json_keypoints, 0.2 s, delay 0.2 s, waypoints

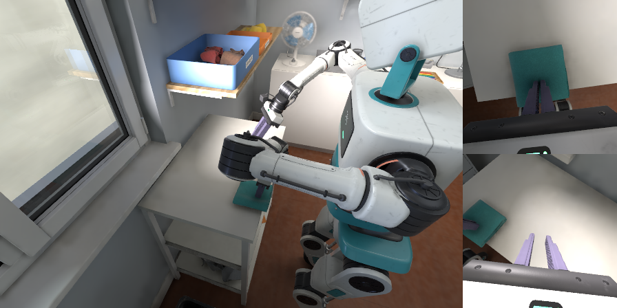R 447 -230 905, 44 24 -87, 48 -88 0, 28. L 363 -6 810, 17 0 -99, 1 -100 0, 5. Base. Camera 254 578 1545, 27 -70 -66, -94 -34 -2
{"right": {"points": [394.7, -259.1, 1008.5, 435.7, -209.1, 904.6, 458.9, -251.6, 904.5]}, "left": {"points": [342.4, -6.3, 927.9, 363.1, -18.9, 809.7, 362.9, 6.5, 809.7]}, "base": [0.0, 0.0, 0.000]}

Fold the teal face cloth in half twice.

{"right": {"points": [394.2, -257.8, 1007.8, 435.8, -208.3, 903.9, 458.8, -250.9, 904.1]}, "left": {"points": [334.3, -6.4, 927.2, 355.0, -20.2, 809.1, 354.7, 7.0, 809.0]}}
